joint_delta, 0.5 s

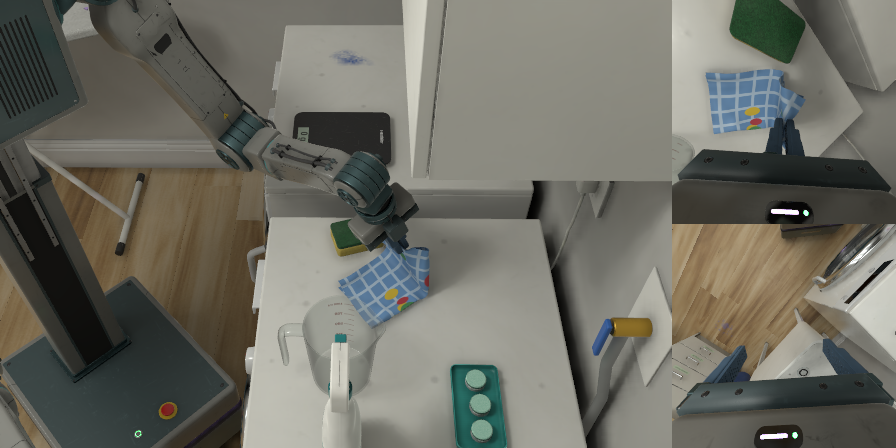R joints 48 0 68 0 -115 0, 724 -239 180, 0 0 -100, 0 100 0, 110. L joints 20 19 96 0 -107 -14, 587 438 104, 14 33 -94, 12 93 34, 4. Torso joints 865. Camera 1110 -179 1102, -48 43 -76, 69 73 -2

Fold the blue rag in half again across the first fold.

R500501501501500500500 L491463520434503489499
